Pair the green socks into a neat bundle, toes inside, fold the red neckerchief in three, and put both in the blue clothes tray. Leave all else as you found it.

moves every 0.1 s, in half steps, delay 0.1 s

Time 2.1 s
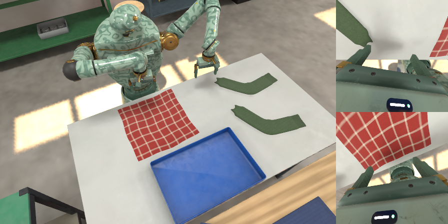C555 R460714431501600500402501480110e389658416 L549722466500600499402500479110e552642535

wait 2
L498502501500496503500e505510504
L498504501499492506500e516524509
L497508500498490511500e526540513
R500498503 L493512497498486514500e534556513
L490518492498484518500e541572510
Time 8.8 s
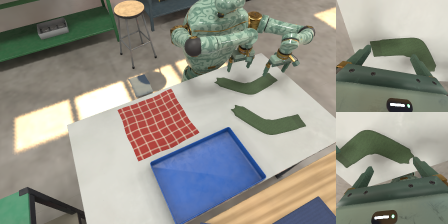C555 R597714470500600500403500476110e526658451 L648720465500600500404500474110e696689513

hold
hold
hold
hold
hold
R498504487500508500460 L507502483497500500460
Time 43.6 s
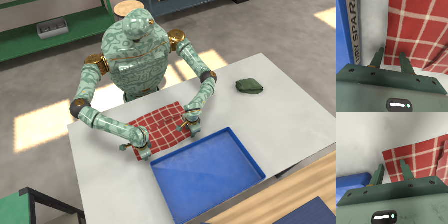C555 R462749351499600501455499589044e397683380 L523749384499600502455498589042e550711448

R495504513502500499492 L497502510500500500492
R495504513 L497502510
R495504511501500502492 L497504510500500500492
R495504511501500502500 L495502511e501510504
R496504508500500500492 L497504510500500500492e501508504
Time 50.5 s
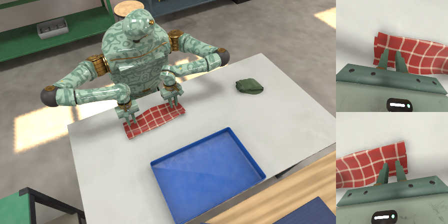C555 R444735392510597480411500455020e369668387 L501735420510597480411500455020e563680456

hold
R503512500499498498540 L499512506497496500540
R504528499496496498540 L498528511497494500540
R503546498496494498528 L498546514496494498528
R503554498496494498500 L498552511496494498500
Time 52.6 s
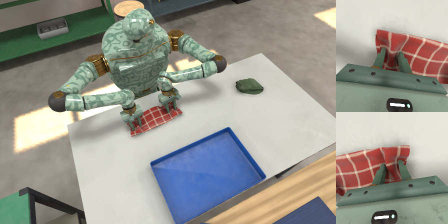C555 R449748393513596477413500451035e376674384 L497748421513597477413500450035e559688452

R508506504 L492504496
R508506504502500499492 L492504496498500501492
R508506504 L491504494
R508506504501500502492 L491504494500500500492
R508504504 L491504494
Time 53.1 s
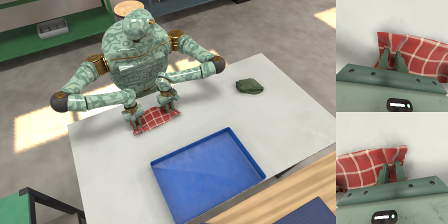C555 R451748394513596477413500451020e378674383 L495748420513596477413500450020e558687450

R508504504502500499495 L492504496501500502495
R506504505 L493504497
R505504504502500499496 L496504498500500500497
hold
R501502502 L499500498
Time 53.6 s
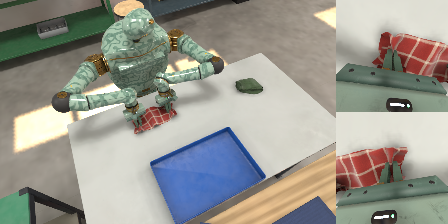C555 R452748395513597477413500451009e381674382 L493748419513597477413500450003e556687449

R501484502 L499484498
R501462502500500500497 L500464500501500502497
R500448500500500500497 L500450500
R498450501500500500497 L500450503500500500500
R500468500500500500497 L500468500
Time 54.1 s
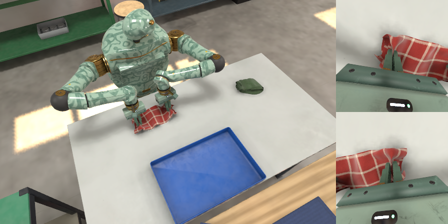C555 R452740395513597478413500451007e379669384 L493740418512597478413499450003e556680450

R501488502500500500497 L500488500
hold
R498500501500500500497
hold
hold
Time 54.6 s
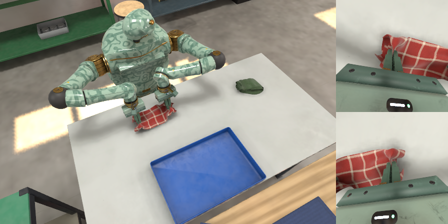C555 R452737395513597478413500451003e379668384 L493738418512597478413500450003e556678450

hold
R505478494 L504478495e502494503
R509452484 L510452486
R516428474 L518430473499500498500
R525420463497500500500 L525422463498502497500
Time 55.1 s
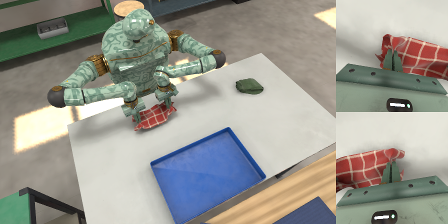C555 R453733394513597478413500451003e378666385 L494733417512597478413499450003e556676451

R538428449494502499500 L538428449496502498500
R550444438493502497500 L551444437493502497500e513494515
R561466430491502494500 L564466428491502494500e516520509
R566484427488502494500 L569486425490502492500
R569496427488504494500 L571496423488502494500
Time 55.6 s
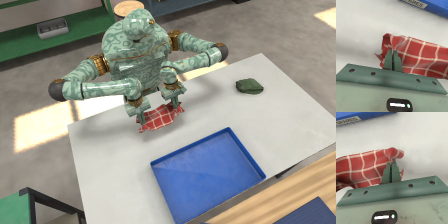C555 R464717380514595474412500452003e384658387 L505717403514595474412500452003e559671455

R569500427488504494500 L570498422488502494500
R569500427487502492500 L571500423488504494500
R568500426485502493500 L571500423485504493500
R569500427485502493500 L571498423485502493500
R569502427488502494500 L570498422485502493500
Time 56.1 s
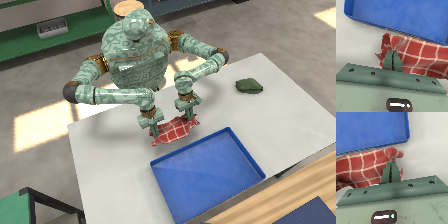C555 R482716361518592464411500454003e400660385 L524717383518592465411500454003e562680455

R568502426488502494500 L570500422488504494500
R568506426487504492500 L568504423488504494500
R564520431488504494500 L564518428488502494500
R558538437489502495500 L558538433488502494500
R543564450490500497500 L543564446489502495500
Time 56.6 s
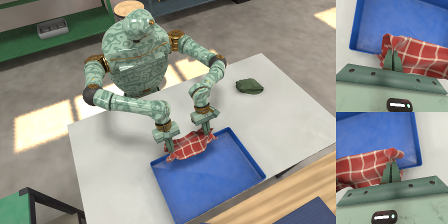C555 R499718342521587456410500457003e418667386 L542718363521587456410500456003e559688451

R528584463493500497500 L527584462493502497500
R516596474 L513594474
R510596483 L506594481
R506582491 L502578489
R502560496499500498500 L497558495
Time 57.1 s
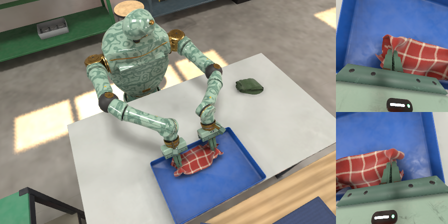C555 R506739332522585453410500457003e428682387 L550739353523585453410500457003e555700449

R498532501 L497530500
hold
hold
hold
hold
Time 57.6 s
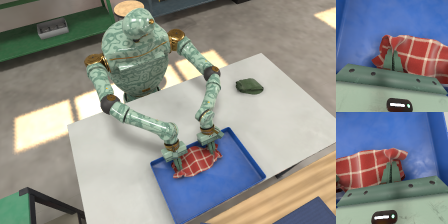C555 R507744331524584451410500457003e429686387 L550746353523585452410500457003e554703449

R485514496504500502540 L513508505498502501540
R471506491504498499540 L525506512500502503540
R467502484503498498540 L532504514500502503540
R472490488502498496527 L526500513500502503533
R477494492 L522500514
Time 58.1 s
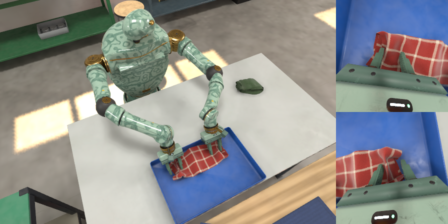C555 R502744329525584453410502456062e424685384 L555746354521585451409498458058e557704452

R481498494 L517502510
R487500495 L512502506
R489496495 L509498506
R494480499501500502500 L506478505
R498456501 L502452503
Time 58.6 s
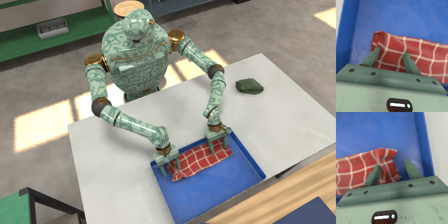C555 R498743327526585453410503456066e419685383 L559746356520585451409498458066e560704454

R498434504500502503500 L502426503500498497500
R493422507 L505416511503494498500
R477428523503502505500 L519422538506486501500
R460440540507502507500 L537440570510478503500
R446460555513502508500 L555462596512472506500e548468554
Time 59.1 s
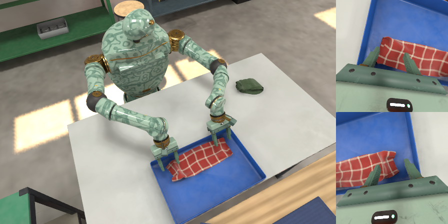C555 R495727330523586454410501457066e417675384 L562728362524586455412499452066e562696455

R436476565516500509500 L564482612514468510500
R429486567516500509500 L566494618514464512500
R431488568516500509500 L566496618515464514500
R432490567519500509500e438482502 L566498618515464514500
R432492567519500509500e439486504 L566500618513466515500
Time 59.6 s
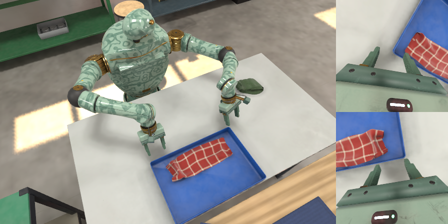C555 R479721347517592465410500457066e401665384 L578724390526592472430498429066e575690473

R432494567519500509500e442490504 L564502616510466515500
R432494570516502509500 L566502618510464515500
R433498569516502509500 L563506617511464516500
R434500566517500507500 L564508616510466518500
R434504566519500509500 L563510614507466517500
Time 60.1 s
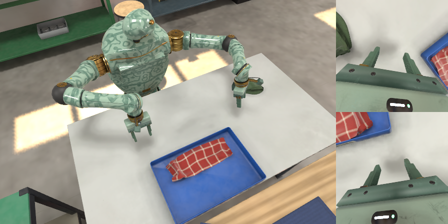C555 R462720364510597478410500457066e385662385 L595724419519597487455497411066e582688495

R434504566517500510500 L563512614506466515500
R434506566516500509500 L563514614504466517500
R436506565517500507500 L562514613504466517500
R436508565517500507500 L560514610504468517500
R440508561516500509500 L554512601503470515500
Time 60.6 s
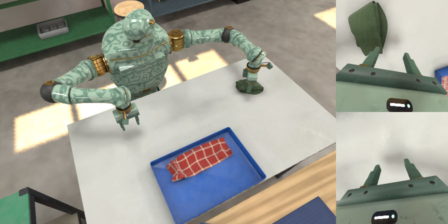C555 R445721381504600492410500457066e371662388 L611727449507600494484496401066e583688517

R451506549512500506500 L545510581501476512500
R465504534509500506500 L533506560500482507500
R481502518 L517504532501490504500
hold
hold
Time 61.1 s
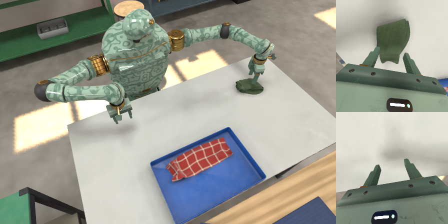C555 R436722390500600499410500457066e363664391 L620729465500600495501495400066e582689527

R498500501
L498502501499500498540
L501518502499500498540
L502542503500498500533
L502568503
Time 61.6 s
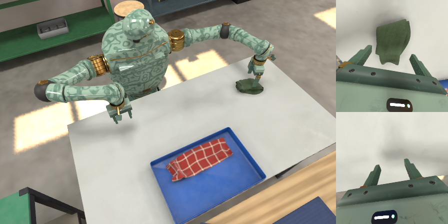C555 R435722390500600500410500457066e363664391 L620732465500600495501495400109e581689527

L500582503
L498572501
L498550501
L498526501
hold
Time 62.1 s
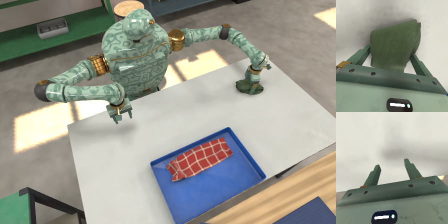C555 R435722390500600500410500457066e363664391 L620748465500600496502496400110e581691528

hold
hold
L502506499497500500460
L504504499497500500460
L506504498497500500460
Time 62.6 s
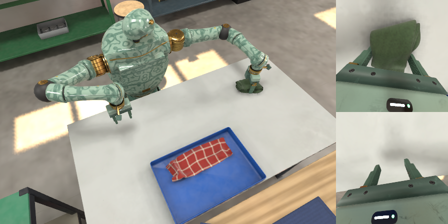C555 R435722390500600500410500457066e363664391 L620748465501600496501496400077e581692528

L507504500498500501490
L506504501500500500490
L504504502500500500490
L504504502500500500490
L502500503500500500490
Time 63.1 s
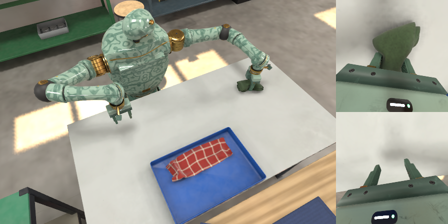C555 R435722390500600500410500457066e363664391 L621748465500600495501495400050e581692528

L501484502500500500490
L498460501502500499490
L496432501502500499490
L496412501500500500490
L496406501500500500490
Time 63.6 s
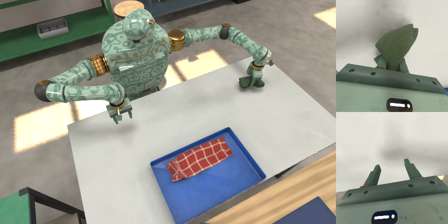C555 R435722390500600500410500457066e363664391 L621739465501600495501495400018e581691528

L496408501500498500491
L496422501500498500492
L497440500501500502493
L499466498503500500493
L500488500502500499493
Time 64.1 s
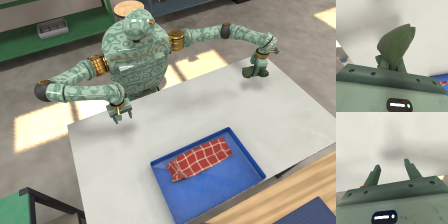C555 R435722390500600500410499457066e363664391 L620719465500600495502495400014e582688525

hold
hold
L498500501
B500500497
B500501489
B501502479
